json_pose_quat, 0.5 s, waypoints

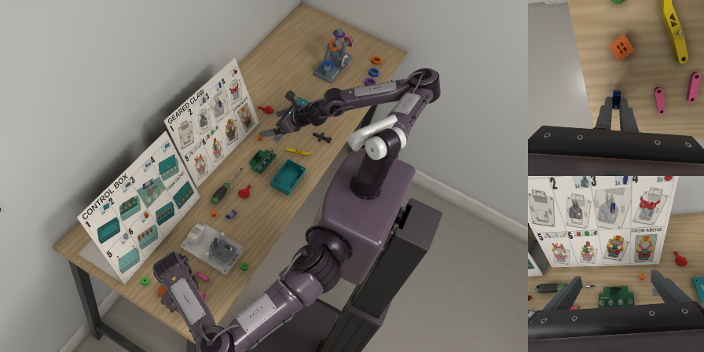R 460 -389 212, 71 -3 -71, -4 -100 0, 110. L 407 301 36, 0 0 -100, -24 -97 0, 11. Base. Camera 35 915 1674, 18 -58 -79, -88 -45 13
{"right": {"position": [0.460, -0.389, 0.212], "rotation": [0.007, 0.924, -0.021, 0.382], "gripper": 0.110}, "left": {"position": [0.407, 0.301, 0.036], "rotation": [0.001, -0.993, 0.121, 0.001], "gripper": 0.011}, "base": [0.000, 0.000, 0.000]}

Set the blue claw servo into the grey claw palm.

{"left": {"position": [0.406, 0.291, 0.118], "rotation": [0.002, -0.925, 0.380, 0.002], "gripper": 0.000}}
